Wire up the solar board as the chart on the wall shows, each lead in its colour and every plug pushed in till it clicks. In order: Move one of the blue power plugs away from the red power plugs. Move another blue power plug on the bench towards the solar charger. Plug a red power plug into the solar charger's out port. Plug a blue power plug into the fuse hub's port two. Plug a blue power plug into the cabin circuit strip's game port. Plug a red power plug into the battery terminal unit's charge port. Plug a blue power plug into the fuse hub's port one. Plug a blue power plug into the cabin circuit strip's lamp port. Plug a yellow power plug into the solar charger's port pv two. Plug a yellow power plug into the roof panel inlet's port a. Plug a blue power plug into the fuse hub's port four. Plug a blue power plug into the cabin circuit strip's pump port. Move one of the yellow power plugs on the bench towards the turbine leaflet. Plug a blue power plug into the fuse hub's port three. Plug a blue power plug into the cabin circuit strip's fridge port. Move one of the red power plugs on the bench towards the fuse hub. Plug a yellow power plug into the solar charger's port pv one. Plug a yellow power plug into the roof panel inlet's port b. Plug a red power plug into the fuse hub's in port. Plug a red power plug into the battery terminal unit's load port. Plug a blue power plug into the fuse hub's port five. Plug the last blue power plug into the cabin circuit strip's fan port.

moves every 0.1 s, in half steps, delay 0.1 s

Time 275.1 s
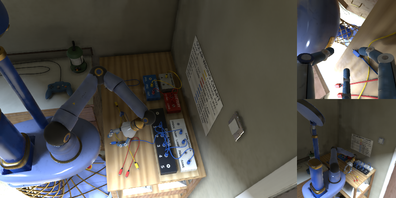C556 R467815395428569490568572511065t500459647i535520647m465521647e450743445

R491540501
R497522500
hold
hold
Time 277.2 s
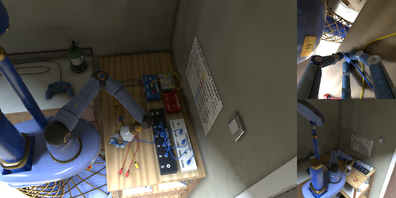C556 R466828396430570486569571513017t500484646i515508646m485508646e450750446

Rt500513493i481490490m519490490
Rt500518491i476488485m524487485
R500498500t500513493
R504490499
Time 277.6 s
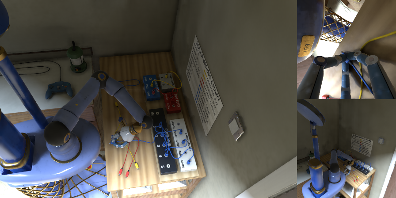C556 R466829396430570486569571513006t500492643i512503644m488504644e450750446

R510482497
R516472498
R520462498
R523458498e508488494
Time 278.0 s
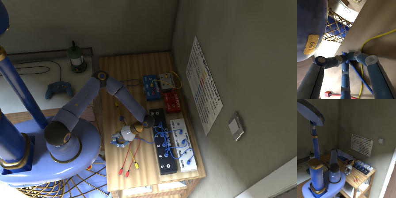C556 R468825396430570486569571513005t500493642i512503644m488503644e451748446

R520462498e508490494
R512478499
R504492499
hold
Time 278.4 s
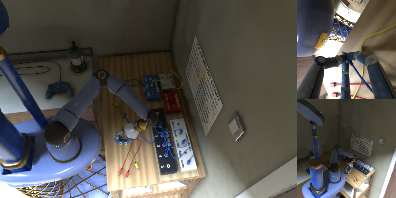C556 R472817395430570486569571513005t500493642i512503644m488503644e452745444

hold
R500478503501500494500
R498456511501500487500
R497450537502500472500
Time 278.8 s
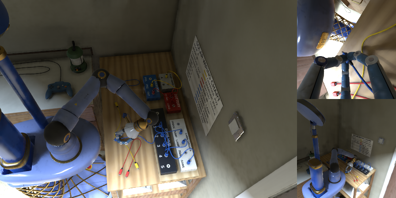C556 R473814396432572487571569513005t500493642i512503644m488503644e449741446

R498458560503502456500
R498478573505504445500
R500498576507504441500e364482530
R509502572506504439500
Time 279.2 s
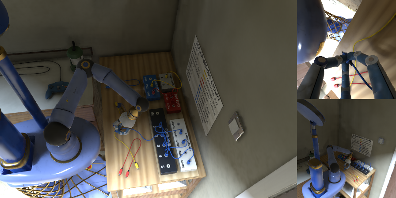C556 R473808407456589489588545513005t500493642i512503644m488503644e431732451

R522498565508504438500
R532490556509504437500
R542484546509504437500e390528500
R552478539509504437500e407542497
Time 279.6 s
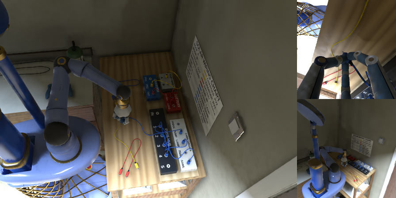C556 R478808422500600496599500512005t500494642i512503644m488503644e404733453

R560472533509504437500e421550495
R572466525511504436500e445558495
R585464520512504440500e474560501
R601462512507502461500e534534513
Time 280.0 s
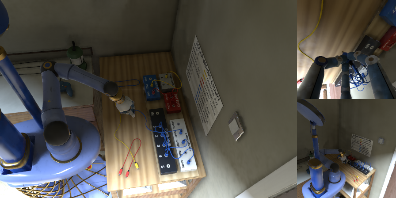C556 R493801429545589502589455506005t500494642i512503644m488503644e387743453

R613462503503500483500t500508495m523491485e587498519
R617466493e612484516
R619470484e621482508
R619474477e625484497
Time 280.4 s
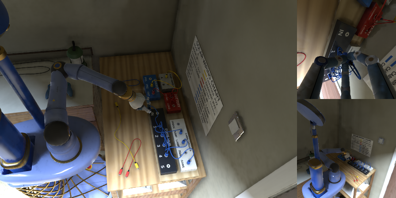C556 R516793431560580504580440503005t500494642i512503644m488503644e403745456

R620480472e620486489
R618492470e618496480
R614510471e614510473
R589544476
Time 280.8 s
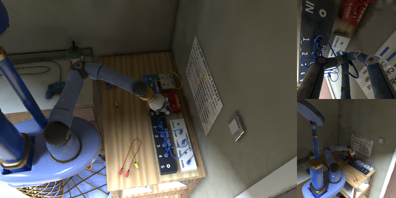C556 R545788426560580504580440503005t500494642i512503644m488503644e435743452

R558574481i477492485m523492485
R531580488t500509495i477491486m523491486
R517574493e515542497
R507560495e509538499
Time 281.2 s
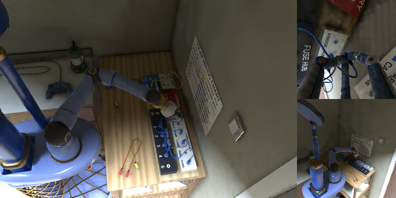C556 R556801423560580504580440504004t500494642i512503644m488503644e443748449

R502544496i477490485m523490485e504528499
R500522497t500510495
Rm524490485
R499502498i476491485
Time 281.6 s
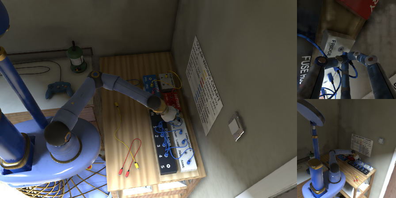C556 R557810422560580504580439504004t500494642i512503645m488503645e444754449

Rt500510494i476490485m524490484
hold
hold
R500502500498500501500i477491485m523491485
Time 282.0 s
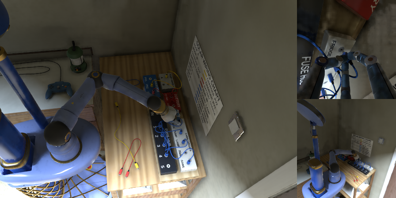C556 R557810422560580504580440504004t500494642i512503645m488503645e444754449

R503506500497500502500
R503508500498500504500
R500506500t500509495i478491486m523491486
R500506500500500500500
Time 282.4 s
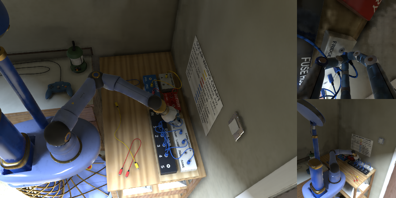C556 R557812422559581503581441505004t500494642i512503645m488503645e445754449

R500506500
R500508500
R500508500i478491487m522491486
R500506500
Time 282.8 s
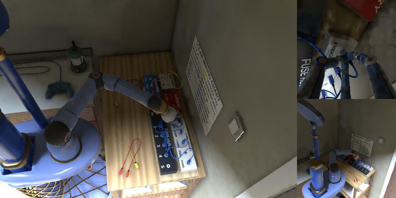C556 R557813422559581503581441505004t500494642i512503645m488503646e445755449

R500498500
hold
hold
hold
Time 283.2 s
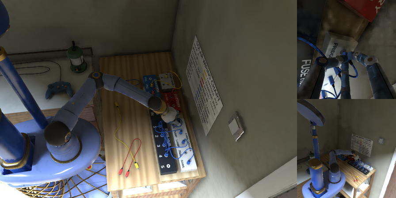C556 R557813423559581503581441505004t500494642i512503646m488503646e445755449

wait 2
R500500500t500508496i479492487m521492487
R500504500
R499508498t500507496i480492488m521492488
R500510500m520492488
R500512500i480492488
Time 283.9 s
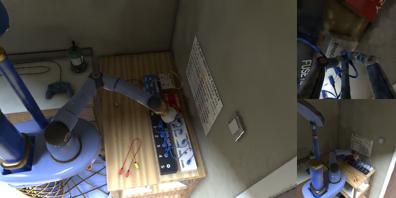C556 R557813422559581503580441505004t500495642i512503646m488503646e445755449

R500512500
R500514500t500506497i481492489m520492489
R502516499
R502516499
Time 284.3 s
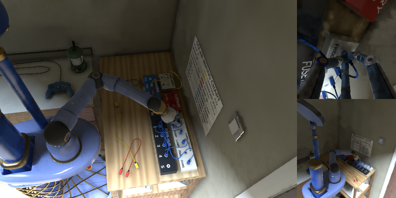C556 R557815422559580503580440505004t500495642i512504646m488503646e445756449

hold
R500510500t500505497i481493489m519493489
hold
Ri482493490
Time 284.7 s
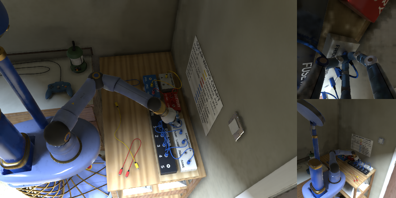C556 R557815422559580503580440505004t500495642i512504646m488504646e445756449

R502500499500500500500
hold
Rt500505498
R500502500
R500500500
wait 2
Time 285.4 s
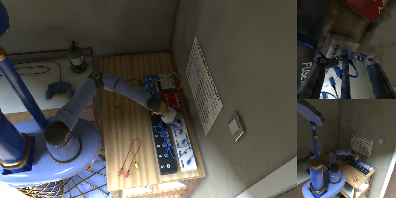C556 R557815422560580503580440505004t500495643i512503646m488503646e444755449

hold
R500506500500498500500m518493490
Rt500496500i491498494m509498494
R498488497500500503500t500483503i509509500m491509500
R492462496500500507500t500471504i521515501m479516501
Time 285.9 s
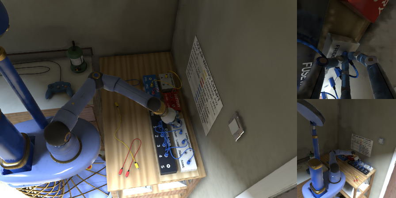C556 R557815422559580504580441505006t500493643i513504646m487504646e445755449

R480434489498498521500t500470503i523516501m476517501e515444490
R471422484494496541500i516511501e540434474
R468420476490490556500i507504500m487508500e560432457
R460424467488482560500m494503500
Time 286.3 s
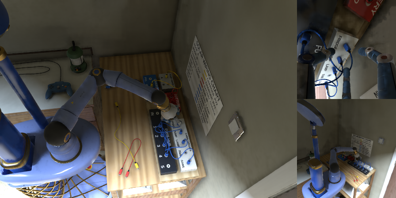C556 R552801420541591503591459509063t500461647i534520647m466520646e448745447

R441436451489474550500m500499500
R423452437488466535500
R411478426483458524500m503499500
R407498421473454517500
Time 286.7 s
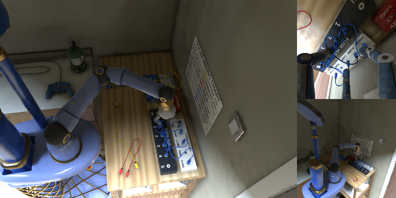C556 R537790408511599499594490532066t500459646i535520647m464521646e456733439

R407512421467452516500m501500500e454516532
R408522423462450519500
R414528424460450523500
R418530426460452526500
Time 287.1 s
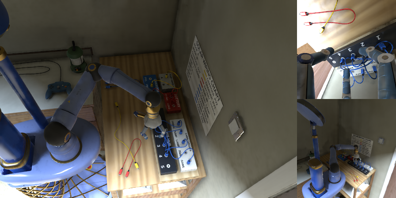C556 R517793391504597477576512564065t500459646i535520647m465521646e446734445

R418534426459454529500
R417536424459456532500
R414538424460460533500
R414542424461462535500
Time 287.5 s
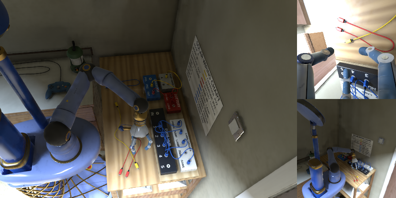C556 R496801371496585448541549577065t500459646i535520647m465521646e434745452

R419544427467468533500e460570516
R428548433472474530500e466562511
R446556448479482522500
R464558467484488516500
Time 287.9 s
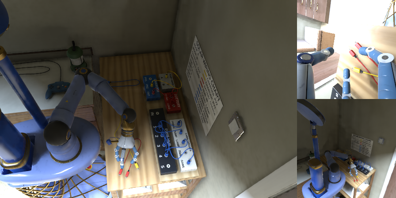C556 R482811358492572431515569571065t500459646i535520647m465521646e428755455

R480550482491492509500
R490540493498498504500
R496522498
hold
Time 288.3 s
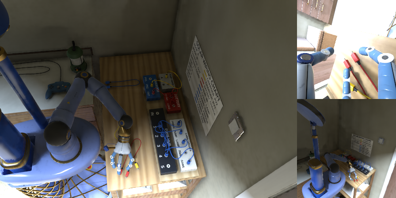C556 R478820354491568427509573567065t500459646i535520647m465521646e426762455

R500500500500500500500
hold
Rt500503500i497499500m502498500
Rt500508500i492496500m507496500
R500502500t500512500i489494500m510494500
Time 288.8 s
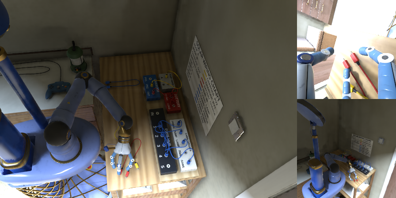C556 R478820354491568427508574567063t500461647i534520647m466520646e426763455

R498506501503498500500t500512500i489494500m510494500
R498508501t500512500i489494500m510494500
R500512500t500502499i497498499m502499499
R500516500t500508497i489494495m511494496
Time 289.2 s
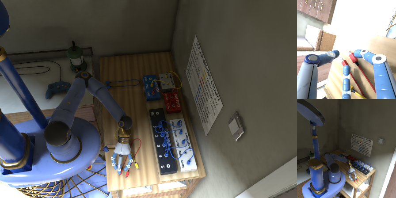C556 R478821355491569428508573568037t500475647i523513647m476514647e426763455

R500518500t500503500i497498500m503498500
R500518500502498499500t500502501
R500518500t500498501
R500514500t500507497i491495496m509495496
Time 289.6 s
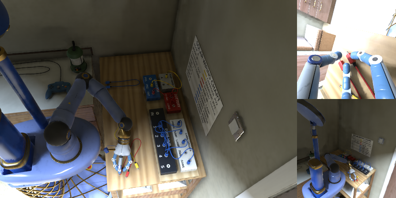C556 R478825354492569428508573568025t500479646i517510646m481511646e426764454

Rt500501500i500500501m501499500
Rt500502500i496498499m503498499
Rt500497502i504503502m497502502
R500500500i503502501
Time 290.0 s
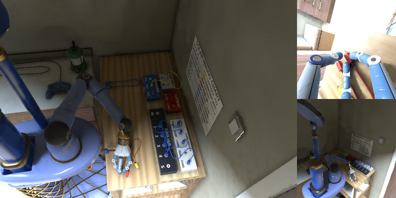C556 R478827354492569428508572569020t500481645i515509646m484509645e426765454

Rt500501501i499499501m500500501
R500504500t500504500i496498500m506497500
R500508500t500505500i495497500m508495500e496510501
Rt500505500i495497500m504498500
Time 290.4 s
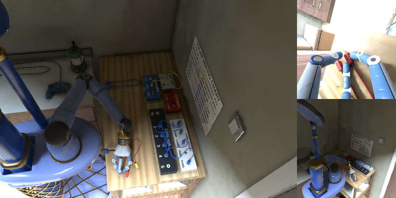C556 R478828355492569428508572569020t500482647i515509647m484509646e426765454

Rt500505500i500501500m499502500
Rt500501500i497500499m503500499
Rt500503498i492498496m509497497
R500492500t500508495i485494492m515493493
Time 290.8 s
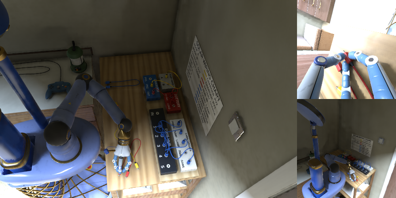C556 R478828355492569428508572569013t500487647i514506647m486506646e426766454

R500482500t500513492i479490487m521490487
R500470500t500511494i477490486m522490486
R500462500i477491486m522491486
R499458498i476491485m523491485
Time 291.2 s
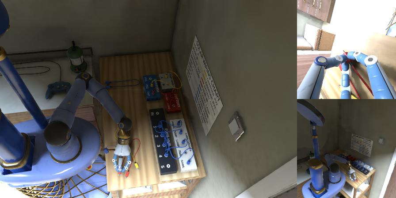C556 R478823355492569428507572569005t500493643i513503646m488504646e426763455

R500462497
R502476499t500507496
Ri477492486m523492486
hold
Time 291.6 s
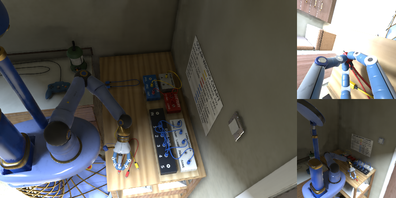C556 R478817355492569428508572569005t500493643i513503646m488504646e425760455

hold
R503480508
R508460519500502500500t500506497i476493486
R519456541510508497500
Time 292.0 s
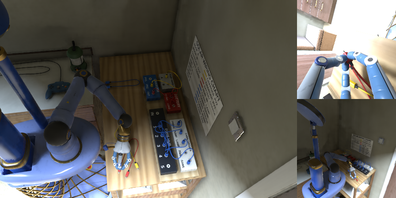C556 R478815355492569428508572569005t500494643i513503646m488504646e425759455

R530460562524514495500
R538470581537524493500m523493486
R540478592546532489500t500505497i476494486e542428483
R542486598546538485500i477494486
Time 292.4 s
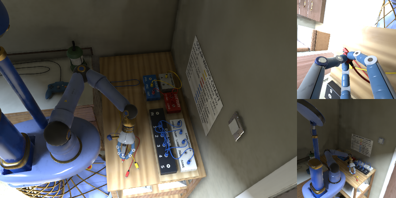C556 R484807369488580442518560578005t500494643i512504646m488504646e428747454

R539494600541544486500
R536500607531550488500t500504498m523494487
R534506613515552494500i476495486
R524516618499552506500m523494486
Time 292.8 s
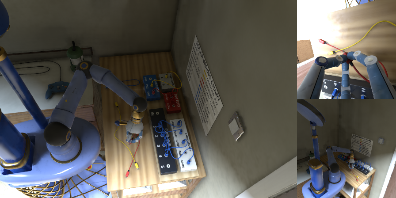C556 R492806391483594471549533581005t500494643i512503646m488504646e434738451

R516524616488552518500
R506530609479548529500
R494536599475540537500e569522476
R485544594474534540500e581510465
